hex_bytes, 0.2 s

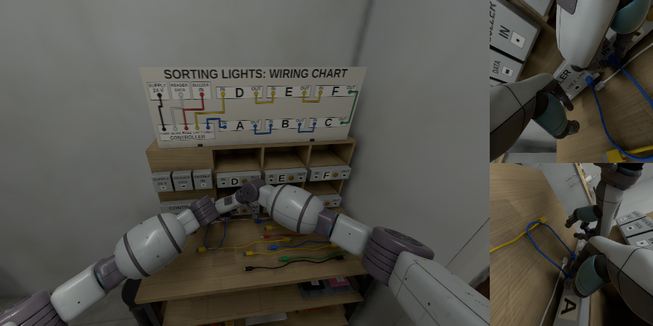R -95 635 644, -9 88 47, -99 -4 -12, 0, tips 24 44 153, 24 73 155, 9 56 79. L -236 632 569, -38 92 -1, 27 10 -96, 14, tips 21 -34 153, 23 -82 155, 9 -54 92. Base. Head 0 29. Camera 695, 0 48 88, 100 0 0

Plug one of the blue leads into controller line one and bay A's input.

7FA7F9800800800800FFF800800800800800800800800800800800800800800800E23800800800800800800800800800800800800800800
